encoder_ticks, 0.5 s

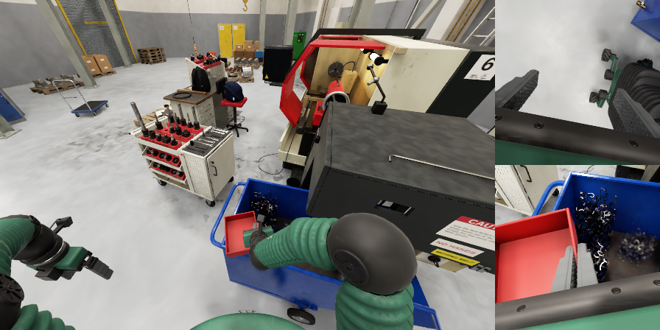R joints -9 24 25 137 -126 38 138, 501 -39 216, 73 0 -68, 13 -98 13, 4. L joints 44 12 -10 110 2 58 -55, 294 500 296, 0 0 -100, 0 -100 0, 110. Torso joints 756. Base. Head 0 40. Camera 118 2 892, 76 0 -65, 0 -100 0
1945,2317,2330,3609,609,2478,3619,4,2544,2184,1935,3301,2075,2710,1427,110,756,0,0,2048,2047,2504

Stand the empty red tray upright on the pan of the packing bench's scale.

1926,2218,2368,3648,804,2409,3619,0,2543,2184,1935,3300,2075,2709,1429,110,756,0,0,2048,2046,2504
